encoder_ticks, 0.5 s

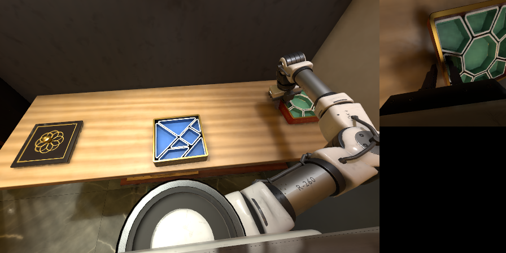R joints 79 94 -96 75 -102 84 -3, 698 -476 26, 0 -30 -95, 1 -95 30, 28. Torso joints 606. Base. Head -6 54. Camera 243 -8 548, 59 -6 -81, -10 -99 0
2948,3117,952,2901,890,2999,2011,28,606,0,0,2048,1980,2662

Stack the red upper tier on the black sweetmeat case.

2948,3115,950,2902,888,2997,2012,0,606,0,0,2048,1981,2662
